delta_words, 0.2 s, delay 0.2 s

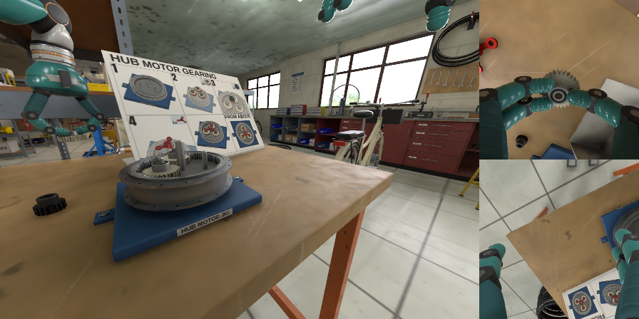R 173 -114 223, 0 100 0, -98 0 -21, 126, tips 0 -75 146, 12 74 147, -12 74 147. L -391 51 372, -3 100 -5, 49 5 87, 13, tips 0 17 129, 12 -13 131, -12 -14 131. Base. Camera 131, 0 28 96, 100 0 0

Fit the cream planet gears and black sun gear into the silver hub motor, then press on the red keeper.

R right 0 L right 55 up 45 near 51 ccw 6 close 13t500492496i500508496m500507496 B500500500
